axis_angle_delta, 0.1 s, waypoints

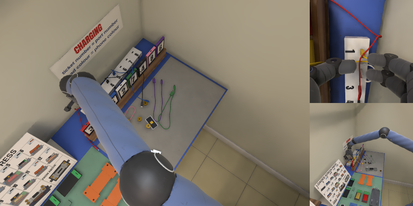R 698 -1024 925, 10 -10 -99, 71 -69 14, 16, tips 0 -20 159, 15 19 160, -15 19 160. Base. Camera 427 -609 1880, -8 -35 -94, -98 19 1

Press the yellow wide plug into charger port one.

position: 0.0 0.0 0.0; rotation: 0.70 -0.61 -0.37 0.1; gripper: 1.7; index: 0.0 0.0 0.1; middle: 0.0 0.0 0.1
base: 0.0 0.0 0.0
